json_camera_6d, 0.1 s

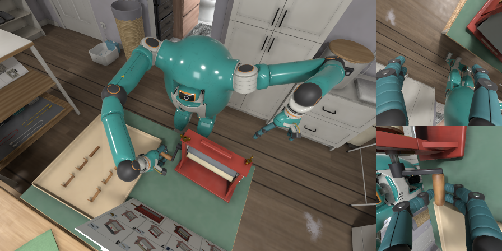R -107 131 791, 36 -5 93, -40 89 20, 15, tips 0 -16 144, 12 16 146, -12 16 146. L 350 43 731, -5 58 81, -100 0 -6, 126, tips 0 75 145, 12 -74 147, -12 -74 147. Base. Camera 782, 5 -58 -81
{"right": {"position": [-0.107, 0.131, 0.791], "rotation": [0.842, 0.448, -0.300, -0.402, 0.893, 0.204], "gripper": 0.015, "thumb": [0.000, -0.016, 0.144], "index": [0.012, 0.016, 0.146], "middle": [-0.012, 0.016, 0.146]}, "left": {"position": [0.350, 0.043, 0.731], "rotation": [0.040, 0.812, -0.582, -0.998, 0.003, -0.064], "gripper": 0.126, "thumb": [0.000, 0.075, 0.145], "index": [0.012, -0.074, 0.147], "middle": [-0.012, -0.074, 0.147]}, "base": [0.000, 0.000, 0.000]}

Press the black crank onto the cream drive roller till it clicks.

{"right": {"position": [-0.105, 0.132, 0.790], "rotation": [0.842, 0.448, -0.301, -0.402, 0.893, 0.204], "gripper": 0.001, "thumb": [0.000, 0.011, 0.130], "index": [0.012, -0.007, 0.136], "middle": [-0.012, -0.007, 0.136]}, "left": {"position": [0.350, 0.043, 0.731], "rotation": [0.040, 0.812, -0.582, -0.998, 0.003, -0.064], "gripper": 0.126, "thumb": [0.000, 0.075, 0.145], "index": [0.012, -0.074, 0.147], "middle": [-0.012, -0.074, 0.147]}, "base": [0.000, 0.000, 0.000]}
